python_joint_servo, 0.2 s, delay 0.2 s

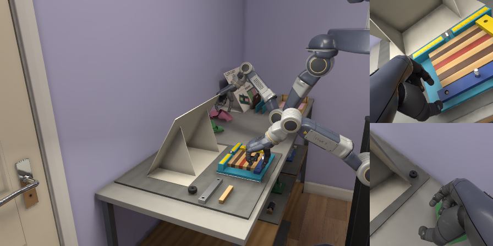R joints 43 33 14 99 23 -103 -16, 422 -486 163, 11 24 -97, 91 -42 0, 26, tips 15 18 125, 15 75 125, 6 43 74, -10 40 66, -21 39 60. L joints -18 17 -8 101 16 -81 -9, 441 -29 74, -6 -10 -99, -77 64 -2, 19, tips 15 -23 124, 15 -71 125, 6 -43 74, -10 -40 66, -21 -39 60. Torso joints 632. Base. Camera 903 924 596, -18 -93 -32, -98 20 -4
right.servo_j([0.755, 0.576, 0.253, 1.726, 0.397, -1.805, -0.285])
right.gripper.move(0.026)
right.move_thumb(0.015, 0.018, 0.125)
right.move_index(0.015, 0.075, 0.125)
right.move_middle(0.006, 0.043, 0.074)
right.move_ring(-0.010, 0.040, 0.066)
right.move_little(-0.021, 0.039, 0.060)
left.servo_j([-0.314, 0.290, -0.133, 1.766, 0.280, -1.418, -0.160])
left.gripper.move(0.019)
left.move_thumb(0.015, -0.023, 0.124)
left.move_index(0.015, -0.071, 0.125)
left.move_middle(0.006, -0.043, 0.074)
left.move_ring(-0.010, -0.040, 0.066)
left.move_little(-0.021, -0.039, 0.060)
torso.move(0.632)
base.move(0.000, 0.000, 0.000)

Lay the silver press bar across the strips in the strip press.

right.servo_j([0.755, 0.577, 0.253, 1.725, 0.396, -1.804, -0.285])
right.gripper.move(0.027)
left.servo_j([-0.298, 0.377, -0.125, 1.738, 0.291, -1.479, -0.170])
left.gripper.move(0.025)
left.move_thumb(0.015, -0.019, 0.124)
left.move_index(0.015, -0.075, 0.125)
